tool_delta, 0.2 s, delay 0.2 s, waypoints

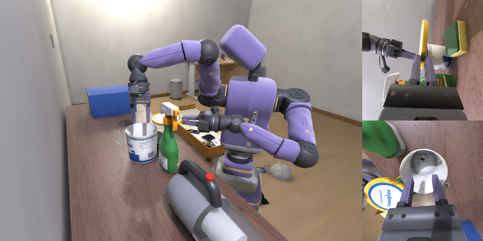R -127 268 614, 5 97 -22, -98 0 -20, 35. L 23 290 668, -96 5 27, 5 100 -2, 8. Camera 413, 1 40 92, 100 -3 0

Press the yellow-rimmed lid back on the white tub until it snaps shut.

R509500467499513507465 L471494536500472499492
